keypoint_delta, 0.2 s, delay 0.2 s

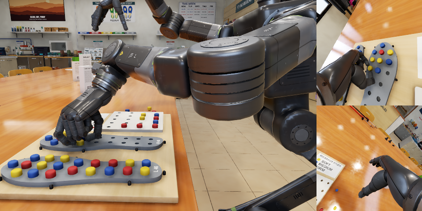R -180 -93 901, 0 100 0, -100 0 6, 96, tips 15 -12 123, 21 106 124, 4 106 125, -13 107 122, -28 104 102. L -177 210 498, 0 100 -1, 78 0 63, 11, tips 17 -29 106, 18 -64 108, 7 -45 63, -10 -43 56, -22 -42 51. Camera 230, 0 22 97, 100 -1 0

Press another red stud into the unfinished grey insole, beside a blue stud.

R500500500500500500500500500 L503479506496500497503500503t500500500i499499500m500501510r500502508l501502507
